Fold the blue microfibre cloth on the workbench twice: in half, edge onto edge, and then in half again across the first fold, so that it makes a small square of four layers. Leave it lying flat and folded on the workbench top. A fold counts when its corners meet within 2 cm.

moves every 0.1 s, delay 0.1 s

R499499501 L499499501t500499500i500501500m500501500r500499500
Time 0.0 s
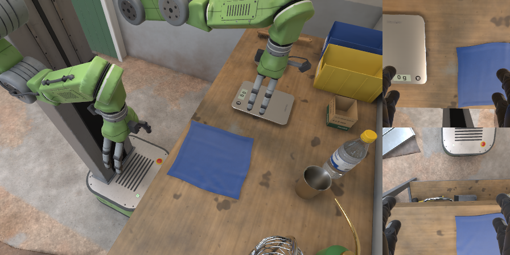C554 R458646339500600500545500589126t518426647i518574647m482574647r482426647e393611371 L557632378500600500455500410126t518574647i518426647m482426647r482574647e495586421

R501500501500497500500t500506500i500494500m500494500r500506500 L496501501500497500500t500494500i500506500m500506500r500494500
R504501501500492500500t500512500i500489500m500489500r500511500 L490504501500492500500t500488500i500512500m500512500r500488500
R507503501500487500500t500511500i500489500m500489500r500511500 L484507501500488500500t500489500i500512500m500512500r500488500
R509503501500484500500t500509499i500489499m500489499r500511499 L480507501500484500500t500491500i500511500m500511500r500489500
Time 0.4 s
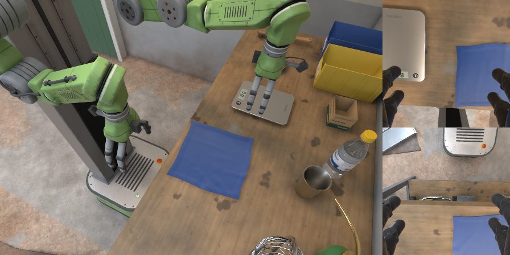C554 R460647339500600500535500594111t518437647i518564647m482564647r482436647e394611370 L554633378500600500465500406110t518563647i518437647m482437647r482563647e492589421

R510503502500482499500t500506500i500489500m500489500r500511500e510507495 L478509501500481500500t500494500i500511500m500511500r500489500e492507502
R511503502500481499500t500505500i500489500m500489500r500511500 L477510502500480500500t500495500i500511500m500511500r500489500
R511504501500481500500t500506500i500488500m500488500r500512500 L477510502500481500500t500495500i500511500m500511500r500489500
R511504501500481500500t500507500i500489500m500489500r500511500 L477510501500481500500t500493500i500511500m500511500r500489500
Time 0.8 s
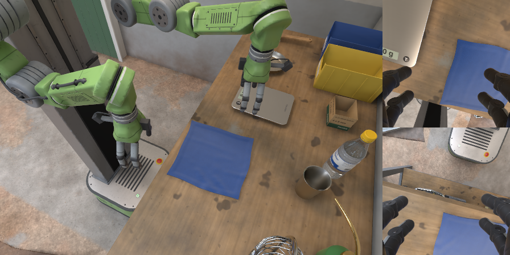C554 R464649339499600500509500600091t518444647i518551647m482551647r482449647e398613368 L545638378501600500492500400090t518556647i518450647m482450647r482550647e485594424

R511504502500480499500t500508500i500489500m500489500r500511500 L477510501500481501500t500492500i500511500m500511500r500489500
R511504502500480499500t500508500i500488500m500488500r500512500 L477510501500481501500t500491500i500512500m500512500r500488500
R511504502500481499500t500508500i500488500m500488500r500512500 L477510501501481501500t500491500i500512500m500512500r500488500
R511503501499482499500t500509500i500488500m500488500r500512500 L478510502501481500500t500491500i500512500m500512500r500488500
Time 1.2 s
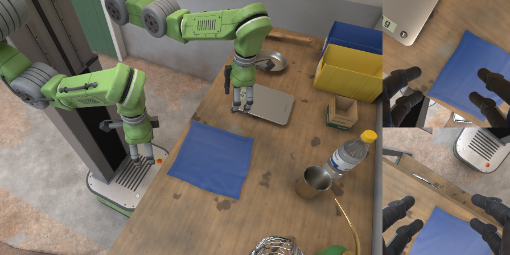C554 R470651340500600501480499598067t518454647i518537647m482537647r482463647e402613366 L535642379500600500520500402067t518546647i518463647m482463647r482537647e478600427

R511504501499481500500t500509500i500488500m500488500r500512500 L478510502500481500500t500492500i500512500m500512500r500488500
R511504502500481500500t500511500i500495500m500495500r500505500 L477510501500481501500t500490500i500505500m500505500r500494500
R512503502500481499500t500512500i500494500m500494500r500506500 L477510501500481501500t500488500i500506500m500506500r500494500e486507506
R511503501500481499500t500512500i500496500m500496500r500504500e511507497 L478510501500481500500t500488500e492501504
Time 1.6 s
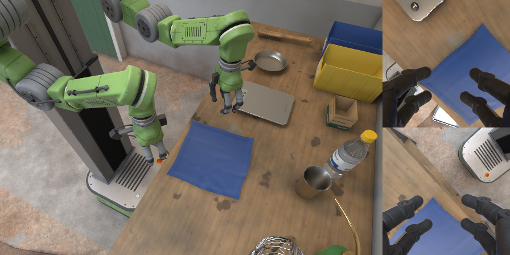C554 R475653340500600500454500589045t518467647i518528647m482528647r482472647e406613365 L526646379500600500546500411045t518534647i518472647m482472647r482527647e472606430

R511503501500481499500t500503499i500492498m500492498r500508498 L478510501500481500500t500496499i500507498m500507498r500493498
R511504502500481499500t500514496i500476492m500476492r500524492 L477510502500481500500t500486495i500523492m500523492r500477492
R511503502500481500500t500504500i500499500m500499500r500501500 L477509502500481501500t500498500i500502500m500502500r500498500
R511504502500481500500t500510498i500490497m500490497r500510497 L477510502500481501500t500489498i500511497m500511497r500489497
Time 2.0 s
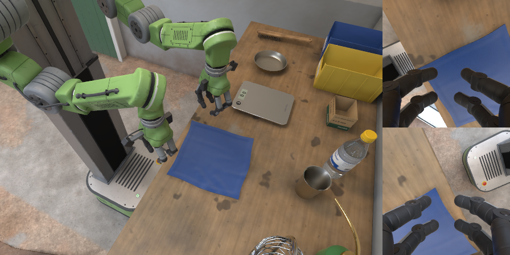C554 R480654340500600500431500572017t518479645i518512643m482512643r482488643e410614364 L517651380500600500569500428017t518521644i518488643m482488643r482512643e465610433

R512504501500481499500t500497502i500512504m500512504r500488504 L477510501500481501500t500503503i500488504m500488504r500512504
R511504501500481499500 L477511501500481500500t500502501r500509502
R510503501500482499500 L479510501500482500500
R509502502500484499500 L482508501500484501500e491505506
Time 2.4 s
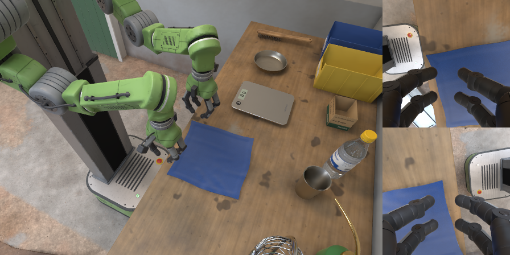C554 R485656340500600500414500551029t518477646i518522647m482522647r482478647e414614363 L508655380501600500586499449030t518523647i518477647m482477647r482522646e460615436

R507502502500488500500 L485506501500488501500e493501505
R505501501499491500500 L489505501501491500500e494500504
R502501500500494499500 L492503501500494500500
R501500500500497499500
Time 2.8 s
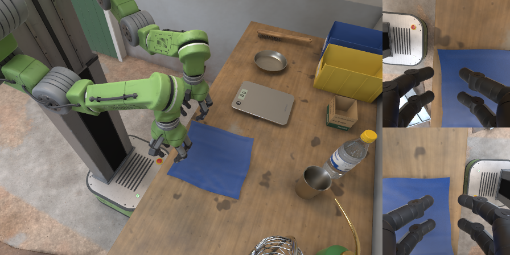C554 R487657341500600500407500538031t518476647i518523647m482523647r482477647e416613362 L503657380500600500593500462032t518524646i518476647m482476647r482524646e457616438

hold
R499499501
hold
L499500501
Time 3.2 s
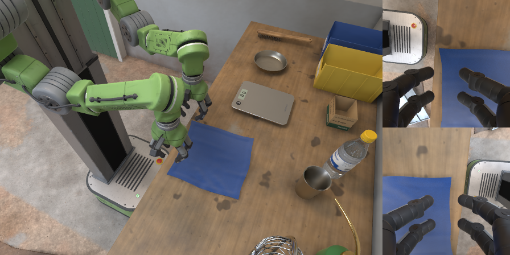C554 R487657341500600500407500537031t518476647i518523647m482523647r482477647e416613362 L503657380500600500593500463032t518524646i518476647m482476647r482524646e457616438

hold
R498499501
hold
R499499501
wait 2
R499509500 L500509502
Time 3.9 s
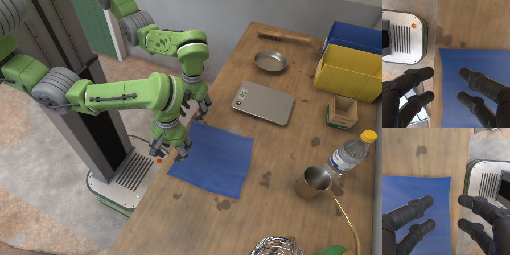C554 R487657341500600500407500537031t518476647i518523647m482523647r482477647e415613362 L503657380500600500593500463032t518524646i518476647m482476647r482524646e457616439

R500519500 L499519502500499500500
R500527500500499500500 L499527503
R500530499 L499529503500499500500
R500532499500499500500 L499531503500499500500
